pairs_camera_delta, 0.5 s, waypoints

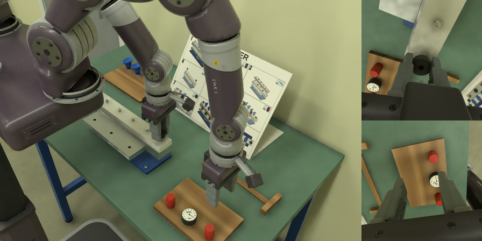R 94 170 821, 0 76 66, -70 47 -54, 50. L -59 35 1011, 0 76 65, 56 -54 63, 28. Base. Camera 838, 0 -76 -65

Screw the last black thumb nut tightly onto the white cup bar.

R: position x=+0 y=+0 z=+0 | L: position x=+0 y=+3 z=+4 rotation rx=+0.0 ry=+0.0 rz=-0.1 grip=-8 | base forward=+0 left=+0 turn_left=+0.0
